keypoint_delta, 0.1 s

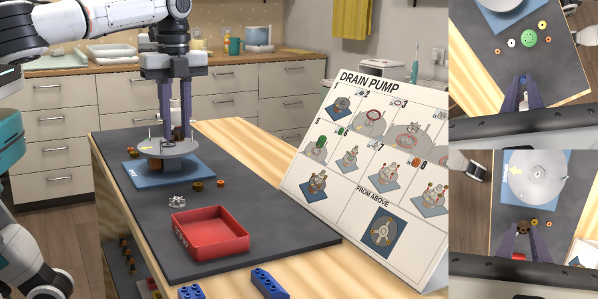R -102 269 914, 0 100 0, 92 0 40, 29. L -169 259 1264, 0 100 0, -100 0 -4, 14. Camera 416, 0 32 95, 100 0 0

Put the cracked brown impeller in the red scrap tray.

R510504471504500502496500498 L500500500514500501486500499
